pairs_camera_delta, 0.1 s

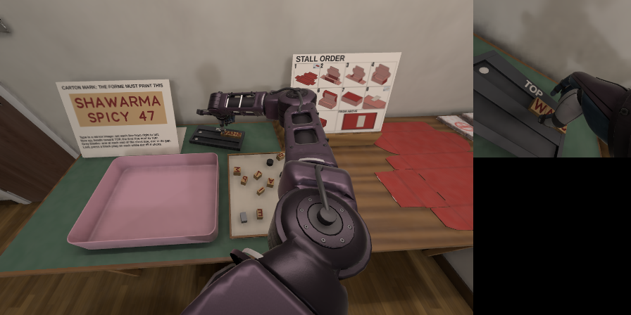R -54 -140 738, 0 66 75, 22 -74 64, 28, tips 13 11 104, 13 67 105, 6 37 58, -9 34 52, -18 33 47. Base. Head -49 49. Camera 523, 0 -66 -75

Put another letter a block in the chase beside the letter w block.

position x=+3 y=-3 z=-10 rotation rx=-0.1 ry=-2.0 rz=-2.4 grip=-2 thumb thumb_x=+0 thumb_y=+1 thumb_z=+0 index index_x=+0 index_y=-1 index_z=+0 middle middle_x=+0 middle_y=+0 middle_z=+4 ring ring_x=+0 ring_y=+0 ring_z=+3 little little_x=+0 little_y=+0 little_z=+1 | base forward=+0 left=+0 turn_left=+0.0 | head pan=+0.1 tilt=+0.0
